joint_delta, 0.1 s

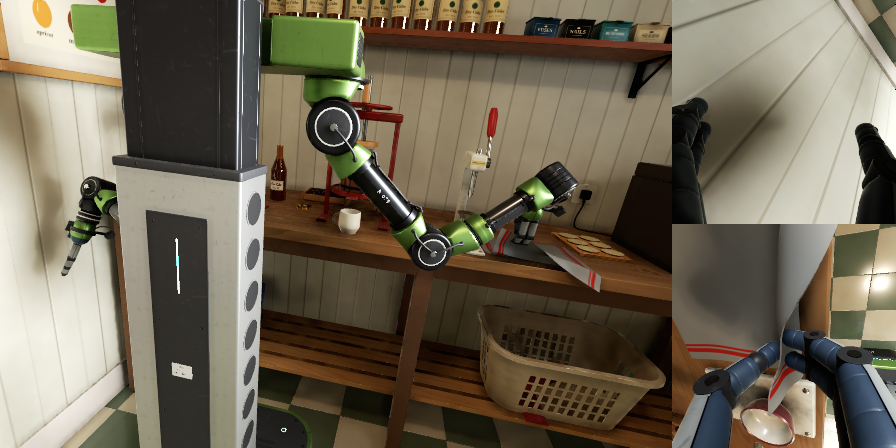R joints 77 39 91 56 -102 131, 336 -758 975, 29 1 -96, -96 0 -29, 0, tips 0 -9 146, 12 7 145, -12 7 146. L joints 72 -11 127 -28 -112 -36, 137 600 779, 9 61 -79, -75 -48 -46, 126, tips 0 75 145, 12 -74 147, -12 -74 147. Torso joints 504. Camera -713 -379 1263, 94 15 -29, 19 -98 10

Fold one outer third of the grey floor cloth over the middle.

R445540468397463517500t500503499i500498500m500497499
